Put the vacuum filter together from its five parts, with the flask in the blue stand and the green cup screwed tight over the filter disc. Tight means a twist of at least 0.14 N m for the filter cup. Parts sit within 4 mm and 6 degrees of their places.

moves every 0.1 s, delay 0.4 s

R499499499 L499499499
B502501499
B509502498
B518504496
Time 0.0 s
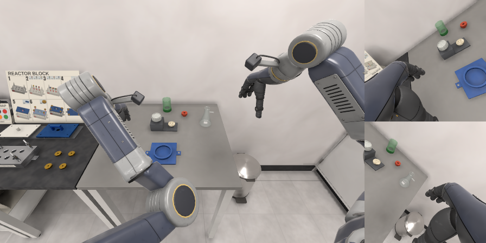C540 R557570357500600500487500599096t515488623i521606624m504606625r487607622l472604602e611565293 L450591350500600500512500401096t515512623i521394624m504394625r487393622l472396602e495587285 E493540

B526507493
B534509491
L498501500 B541510490
B546511489
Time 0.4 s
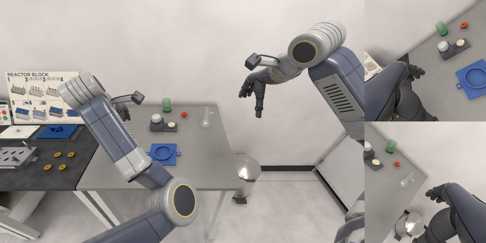C540 R557570358500600500488500599096t515488623i521606624m504606625r487607622l472604602e610565294 L450590350500600500512500401096t515512623i521394624m504394625r487393622l472396602e495587286 E493540

B549513487
B552513486
B554513486
B554513487
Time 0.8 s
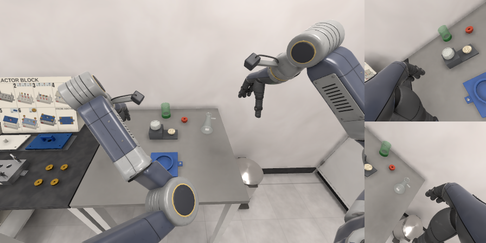C540 R557570358500600500488500599096t515488623i521606624m504606625r487607622l472604602e610565294 L450591350500600500512500401096t515512623i521394624m504394625r487393622l472396602e495587286 E493540

B552513487
B549512488
B545511489
B539510490
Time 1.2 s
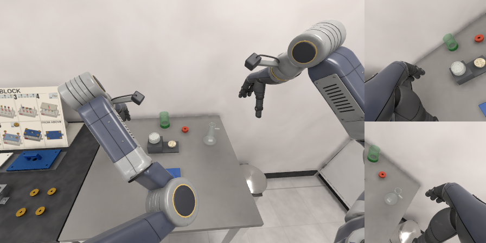C540 R557570358500600500487500599096t515488623i521606624m504606625r487607622l472604602e611565291 L450591350500600500512500401096t515512623i521394624m504394625r487393622l472396602e496587283 E493540

B531508492
B524506494
B516504496
B507502498
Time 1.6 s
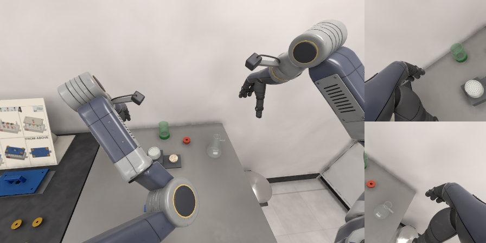C540 R557570357500600500487500599096t515488623i521606624m504606625r487607622l472604602e611565292 L450591349500600500512500401096t515512623i521394624m504394625r487393622l472396602e496587285 E493540

hold
hold
E502506
E509526
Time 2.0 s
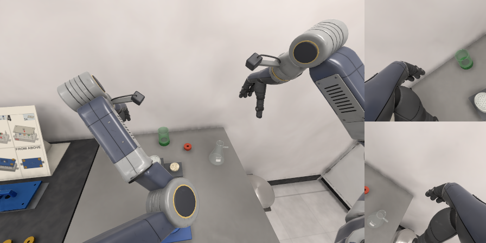C540 R557570357500600500488500599096t515488623i521606624m504606625r487607622l472604602e611565291 L450591349500600500512500401096t515512623i521394624m504394625r487393622l472396602e496587284 E493540

E519553
E526573
E525571
E517549
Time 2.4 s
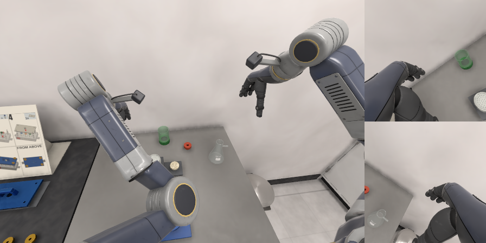C541 R558570358500600500488500599096t515488623i521606624m504606625r487607622l472604602e611565293 L451590350500600500512500401096t515512623i521394624m504394625r487393622l472396602e495587286 E493541

hold
hold
hold
hold
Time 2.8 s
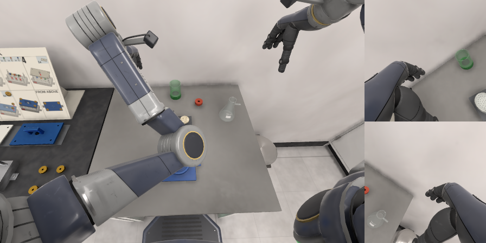C557 R570564355500600500498500600096t515488623i521606624m504606625r487607622l472604602e617559285 L463585358500600500502500400096t515512623i521394624m504394625r487393622l472396602e501582290 E499557

hold
hold
hold
R499495499e499496501 L499496499e500496501
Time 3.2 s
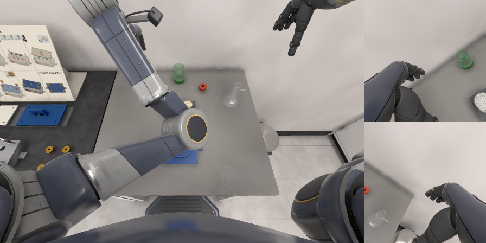C560 R573563355500600500500500600096t515488623i521606624m504606625r487607622l472604602e618558283 L466584360500600500500500400096t515512623i521394624m504394625r487393622l472396602e502581290 E500560

R499489499e499490501 L499489499e500489501
R498482498e499484501 L499482499e499483501
R498476498e499479502 L499477498e499479501
R499473498e499476502 L499474498e499476502
R499475499e499476501 L499475499e499476502
R499478499e500479501 L499478499e499478501
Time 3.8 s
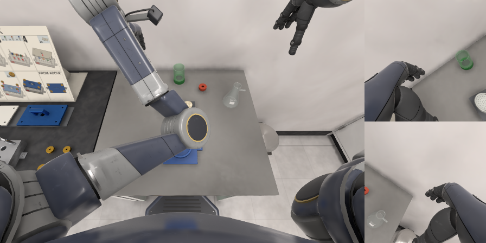C560 R573563355500600500500500600096t515488623i521606624m504606625r487607622l472604602e618558284 L466584360500600500500500400096t515512623i521394624m504394625r487393622l472396602e502580291 E500560

R499479499e499479501 L499479499e500479501
R499481499e500481501 L499481499e500481501
R499483499e500484501 L499483499e499483500
R498480498e499482501 L499481499e499481500
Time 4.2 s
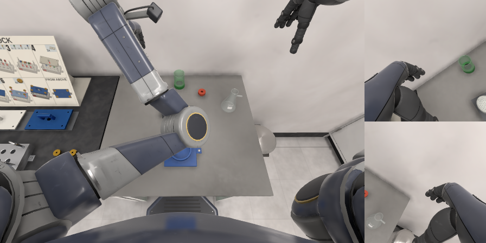C560 R573562354500600500500500600096t515488623i521606624m504606625r487607622l472604602e617556284 L466582360500600500500500400096t515512623i521394624m504394625r487393622l472396602e502578291 E500560

R498478498e499479501 L498479498e500479500
R499478499e500479501 L499479498e500479501
R499482499e500482500 L499482499e499483500
R499488498e500487499 L499488499e499486498
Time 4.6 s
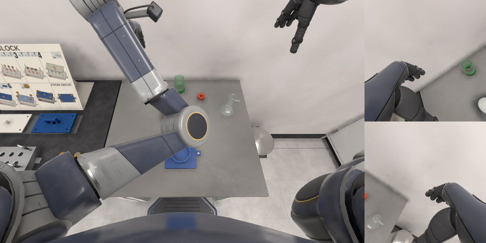C560 R573561355500600500500500600096t515488623i521606624m504606625r487607622l472604602e617556284 L466582360500600500500500400096t515512623i521394624m504394625r487393622l472396602e502578291 E500560

Re501494498
R499499499
hold
hold
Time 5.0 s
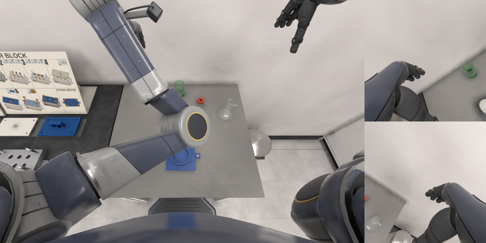C560 R573562355500600500500500600096t515488623i521606624m504606625r487607622l472604602e617557284 L466582360500600500500500400096t515512623i521394624m504394625r487393622l472396602e502580291 E500560

hold
hold
L498497499
L497494501502499500500e497501504
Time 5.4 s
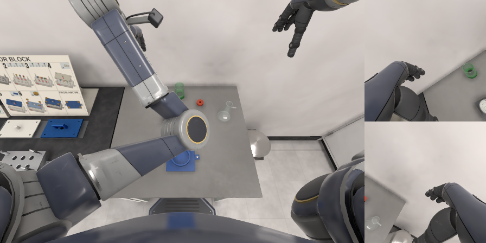C560 R573564355500600500500500600096t515488623i521606624m504606625r487607622l472604602e618559283 L466585360500600500500500400096t515512623i521394624m504394625r487393622l472396602e502581290 E500560

L496489504505498500500e494504506
L494484507507498500500e491504508
L493479508508497499500e489504510
L493476509510496499500e486505511
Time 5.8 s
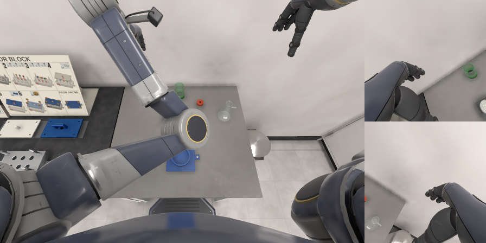C560 R573564355500600500500500600096t515488623i521606624m504606625r487607622l472604602e618559283 L466584360500600500500500400096t515512623i521394624m504394625r487393622l472396602e502581290 E500560

L493472510511496500500e484507512
L495468510513497500500e480507514
L497466509513498500500e477508515
L499466508513499500500e475508515
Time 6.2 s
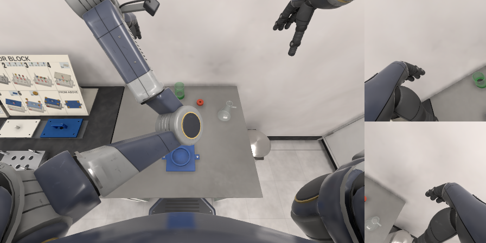C560 R573563355500600500500500600096t515488623i521606624m504606625r487607622l472604602e618558283 L463576364500599511504511401096t515512623i521394624m504394625r487393622l472396602e499582294 E500560

L502468506514500500500e472509514
L506470505513501501500e470511513
L510475503512502501500e467510512
L514481502510503501500e464510511
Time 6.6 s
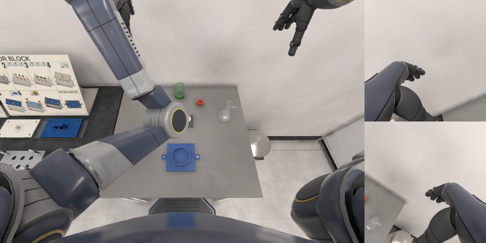C560 R573563354500600500500500600096t515488623i521606624m504606625r487607622l472604602e618558283 L462562370499596530508530405096t515512623i521394624m504394625r487393622l472396602e490585300 E500560

L518488501508505502500e464509509
L520497499505506502500e464509507
L522507498502506502500e463509504
L523516497500507502500e462509502
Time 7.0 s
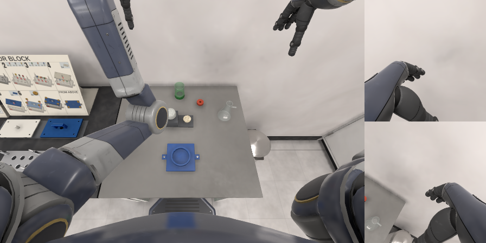C560 R573563354500600500500500600096t515488623i521606624m504606625r487607622l472604602e618558283 L465550373498589545507545411096t515512623i521394624m504394625r487393622l472396602e477589305 E500560

L522524496497508502500e462508500
L520533494494507502500e463508498
L517539492492506502500e465507496
L514545490490505501500e467507494
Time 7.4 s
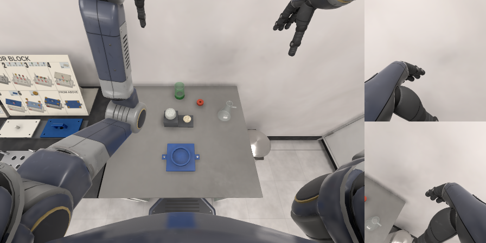C560 R573563354500600500500500600096t515488623i521606624m504606625r487607622l472604602e618558283 L474549373498585552498552415096t515512623i521394624m504394625r487393622l472396602e461593309 E500560

L511548487488504501500e469505492
L507549485487504500500e471504491
L504548483486503500500e474504491
L502547482486501500500e478503492
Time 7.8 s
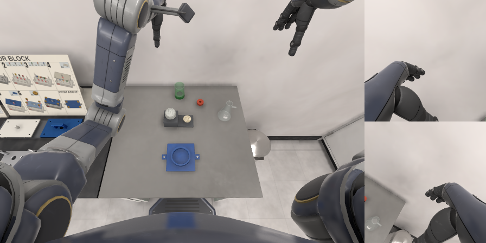C560 R573563354500600500500500600096t515488623i521606624m504606625r487607622l472604602e618558283 L485566370499590544486544411096t515512623i521394624m504394625r487393622l472396602e445596308 E500560

L500543482487500500500e480503492
L498538482488500500500e483502492
L497533482489500500500e486502493
L497528484490500500500e488501494
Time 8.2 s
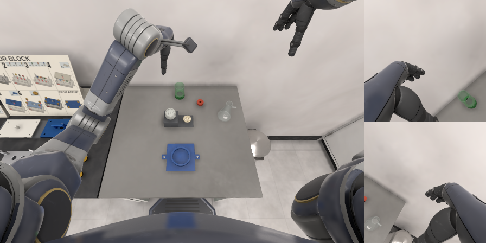C560 R573564354500600500500500600096t515488623i521606624m504606625r487607622l472604602e618558283 L488588363500597525482525405096t515512623i521394624m504394625r487393622l472396602e432599304 E500560

L497521486492499500500e491500495
L498515490494499500500e494500497
L499509493e497500498
L499503496499500500500
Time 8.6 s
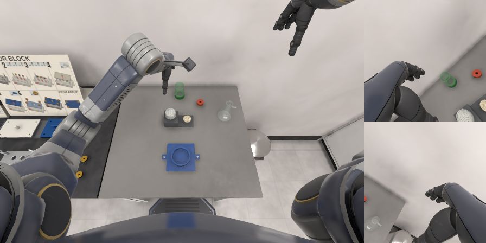C560 R573563354500600500500500600096t515488623i521606624m504606625r487607622l472604602e618558283 L488605355500600508482508402096t515512623i521394624m504394625r487393622l472396602e424600300 E500560

hold
hold
hold
hold
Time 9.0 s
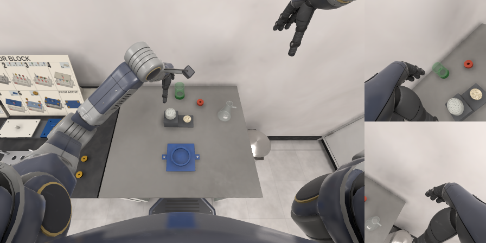C560 R573564355500600500500500600096t515488623i521606624m504606625r487607622l472604602e618558283 L488611352500600501483501401096t515512623i521394624m504394625r487393622l472396602e421601298 E500560

hold
L499499499
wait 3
Lr500504501
Li501500500m501500500r500524499l501512505
Li502500500m502500500r501558481l504543504
Li502500500r502559455l507562480
Lr503536450l505549456
Lr501510469l503521458
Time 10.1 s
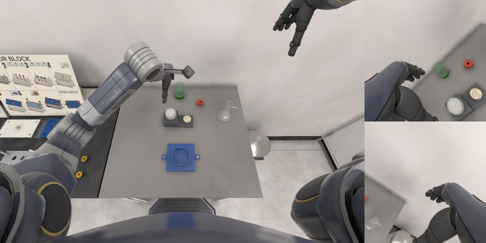C560 R573564355500600500500500600096t515488623i521606624m504606625r487607622l472604602e618558283 L487611351500600500483500401096t515512623i521394624m504394625r488394622l472396602e421601298 E500560

Lr501501490l500501477
Lr500500498l501499495
Lr500500498l501500498
Rr500497501 Lr500499496l500500498
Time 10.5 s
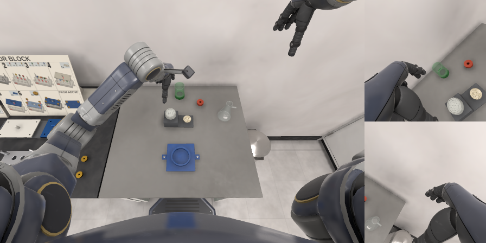C560 R573564355500600500500500600096t515488623i521606624m504606625r487607622l472604602e618558283 L487611351500600500483500401096t515512623i523394624m506394625r490460581l478460584e421601298 E500560

Ri501500500m501500500r500476499l501488505 Ll500500498
Ri502500500m502500500r501442481l504457504 Lr500500498
Ri502500500r502441455l507438480 Lr500500499l500500499
Rr502464451l505451456
Rr501490469l503479458
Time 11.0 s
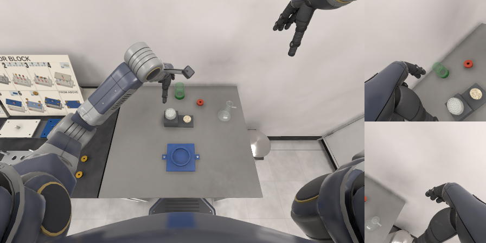C560 R573564355500600500500500600096t515488623i521606624m504606625r487606622l472604602e618558283 L487611351500600500483500401096t515512623i523394624m506394625r490460569l479462561e421601298 E500560

Rl500499477
Rr501500498l501500495
R498503499500499500500t500505501i500491501m500494500r501501495l501501497
R495515500500496500500t500512501i500485501m500488500
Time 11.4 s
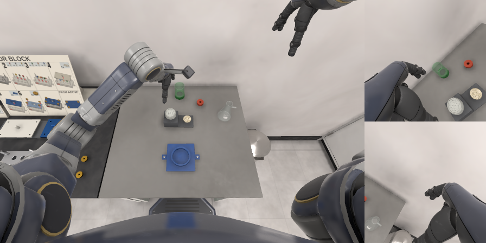C560 R573564355500600500500500600096t515488623i523605624m506606625r489543590l478547595e618558283 L487611351500600500483500401096t515512623i523394624m506394625r490460566l479461560e421601298 E500560

R492528501500493500500t500512501i501486500m500488500
R490539501500491500500t500513500i501489500m500488500l500500499 L499499499
R489545501500490500500t500512500i500488500m500488500e499532492
R489546502501489500500t500513500i500489500m501488500e498531490
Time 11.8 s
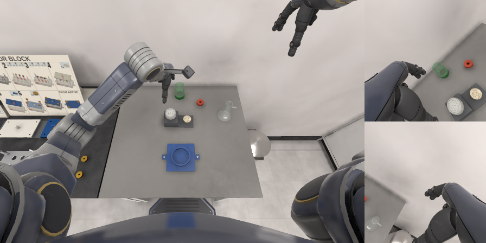C560 R573564355500600500500500600096t515488623i523605624m506606625r490540570l479538562e618559283 L487611351500600500483500401096t515512623i523394624m506394625r490460566l479461559e421601298 E500560

R489546502501489500500t500505500i500495500m501490500e496531490
R488546501500489500500t500504500i500497500m500495500
R489546501500489500500t500503500i500499500m500497500
R489546502501489500500t500504500
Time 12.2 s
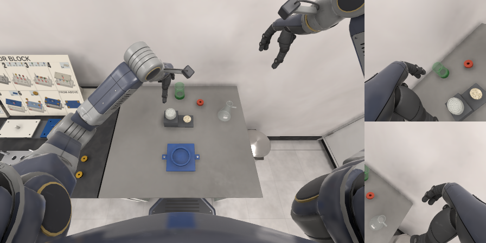C560 R569580356500600499486501599066t515506624i524585625m506588625r490540566l479539560e618571281 L487611351500600500483500401096t515512623i523394624m506394625r490460566l479461559e421601298 E500560

R489547502501489500500t500504500i500497500m500497500e492524491
R490547502500489500500t500501500i500499500m500499500
R490546502500489500500i500501500
R490545501501489500500
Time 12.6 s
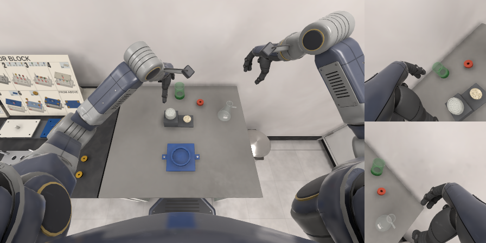C560 R564601357500600499470501595051t515513624i524578625m506579625r490540566l479539560e615584277 L487611351500600500483500401096t515512623i523394624m506394625r490460566l479461559e421601298 E500560

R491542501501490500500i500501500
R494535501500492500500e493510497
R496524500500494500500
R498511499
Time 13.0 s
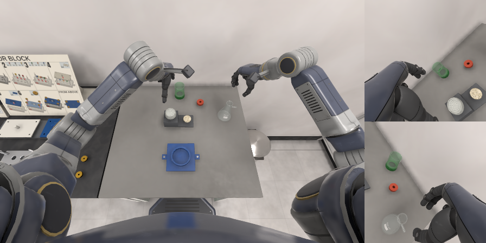C560 R560622358500600499454501589046t515516624i524577625m506577625r490540566l479539560e611595273 L487611351500600500483500401096t515512623i523394624m506394625r490460566l479461559e421601298 E500560

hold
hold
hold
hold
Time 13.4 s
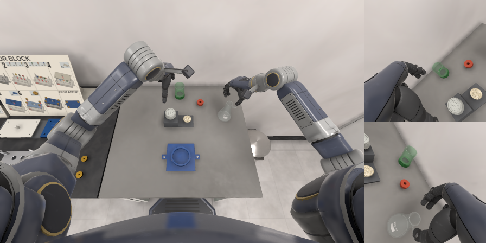C560 R558637359500600500444500583047t515515624i524578625m506577625r490540566l479539560e608600271 L487611351500600500483500401096t515512623i523394624m506394625r490460566l479461559e421601298 E500560

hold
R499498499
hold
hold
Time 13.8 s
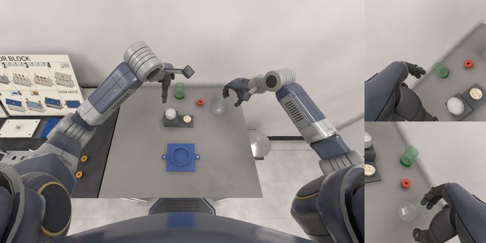C560 R557639359500600500442500582047t515515624i524578625m506577625r490540566l479539560e607601270 L487611351500600500483500401096t515512623i523394624m506394625r490460566l479461559e421601298 E500560

R492495510
R485493522
R483499525
R486505522
R492504512
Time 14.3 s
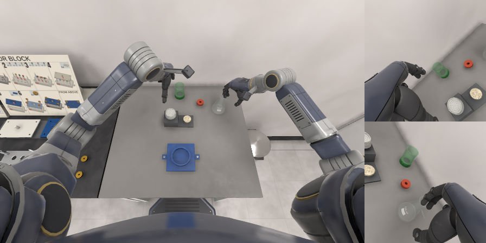C560 R557638360500600500443500582047t515515624i524578625m506577625r490540566l479539560e607601271 L487611351500600500483500401096t515512623i523394624m506394625r490460566l479461559e421601298 E500560

hold
hold
hold
hold
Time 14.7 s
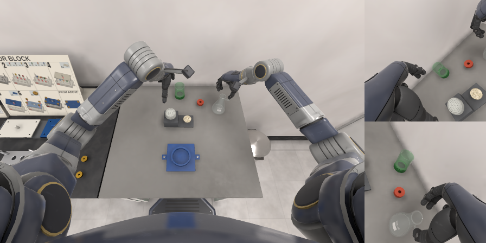C560 R551639370500600499442501582047t515515624i524578625m506577625r490540566l479539560e604598281 L487611351500600500483500401096t515512623i523394624m506394625r490460566l479461559e421601298 E500560

hold
R498500499 L499500499
R499500499
R499500499
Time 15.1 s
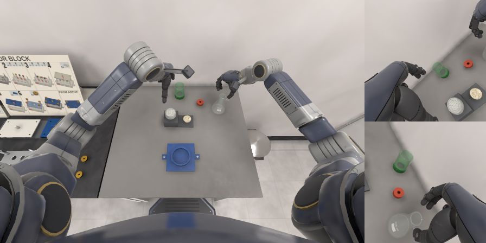C560 R551639370500600500443500582047t515515624i524578625m506577625r490540566l479539560e603598282 L487611351500600500483500401096t515512623i523394624m506394625r490460566l479461559e421601298 E500560

hold
hold
hold
R500505499
R500511499t500504500i500496500m500496500
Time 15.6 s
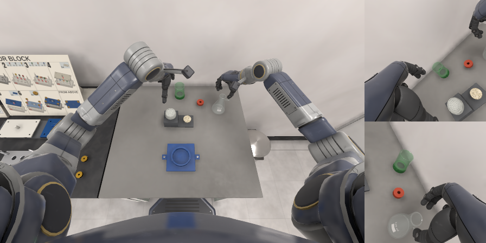C560 R550639370500600500442500582047t515515624i524578625m506577625r490540566l479539560e603598282 L487611351500600500483500401096t515512623i523394624m506394625r490460566l479461559e421601298 E500560

R499514499t500505500i500495500m500495500e498503500
R499512498t500505500i500495500m500495500
R500509499t500504500i500495500m500495500
R500507499t500504500i500495500m500495500
R499505499t500504500i500495500m500495500
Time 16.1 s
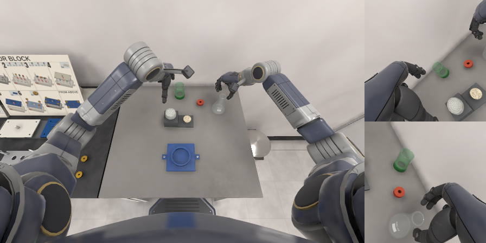C560 R550642370500600500443500582046t515516624i524577625m506577625r490540566l479539560e602599281 L487611351500600500483500401096t515512623i523394624m506394625r490460566l479461559e421601298 E500560

R499503499t500504500i500495500m500495500
Rt500504500i500495500m500495500
Rt500501500i500499500m500499500
Rt500508498i499497499m500497498r500500499l500500499
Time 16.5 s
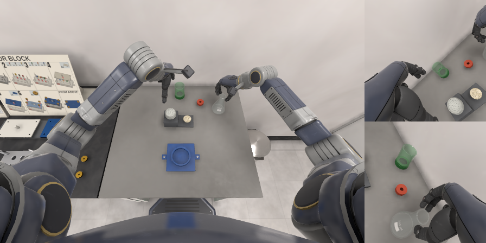C560 R550646370500600500443500582035t515521624i524571625m506571625r490540566l479539560e602600281 L487611351500600500483500401096t515512623i523394624m506394625r490460566l479461559e421601298 E500560

Rt501515496i499495498m500494497r500500497l500500497
Rt501518495i499492498m499492497l501500497
Rr500500497
Ri499491498m500491497r500500497l501501497
Rm500491497
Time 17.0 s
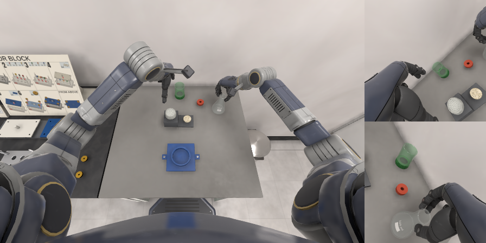C560 R550647370500600500442500582027t515524624i524567625m506566625r490540565l479539559e601601281 L487611351500600500483500401096t515512623i523394624m506394625r490460566l479461559e421601298 E500560

R499497498r499500497l500500498
R498491497r499500497l500500498
R494486491
R487484481r500501498l500501498
